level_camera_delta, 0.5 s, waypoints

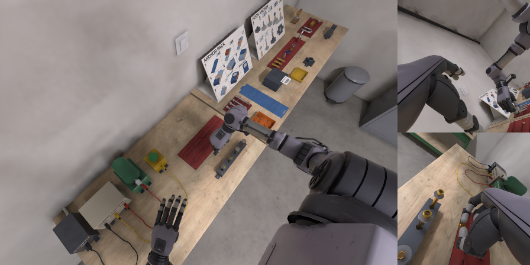R 104 843 336, 0 100 0, -73 0 -68, 1, tips 16 35 108, 22 57 109, 5 44 65, -12 42 58, -28 39 53. L -64 675 41, 28 42 86, -13 91 -40, 96, tips 15 12 123, 26 -105 124, 5 -106 125, -16 -106 122, -40 -102 103. Base. Head -52 63. Camera 1754, 0 89 45, 100 0 0

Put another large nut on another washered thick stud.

R549480507500541501499t501504499i500497499m500500500r500500500l500500500 L500500500499499500500t500500500 B500500500
